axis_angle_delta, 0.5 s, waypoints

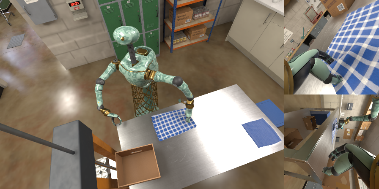R 500 36 50, 56 50 -66, -54 83 17, 32, tips 13 17 105, 18 62 106, 3 62 105. L 187 536 15, 0 0 -100, -91 -42 0, 49, tips 13 -8 104, 18 -69 105, 4 -70 105. Camera 722 527 1122, -44 -34 -83, -46 88 -11

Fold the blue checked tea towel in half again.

right position: 0.0 0.0 0.0; gripper: 3.2; thumb: 0.0 0.0 0.0; index: 0.0 0.0 0.0; middle: 0.0 0.0 0.0
left position: -0.1 0.0 -0.1; rotation: -0.22 0.90 0.37 0.1; gripper: 7.4; thumb: 0.0 1.3 0.0; index: 0.0 -1.5 -0.1; middle: 0.0 -1.3 0.0
